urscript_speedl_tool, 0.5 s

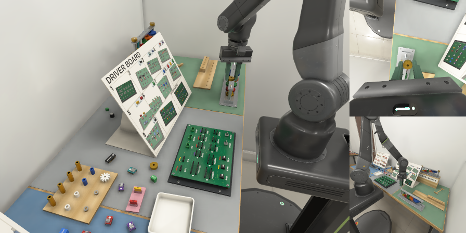R 229 441 817, 0 100 -1, -100 0 -2, 25. Camera 1372, 0 62 79, 100 -1 0

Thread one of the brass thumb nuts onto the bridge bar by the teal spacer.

speedl(in_tool([-0.019, -0.017, 0.034, 0.01, 0.01, -0.35]), a=5)
rq_move(254)
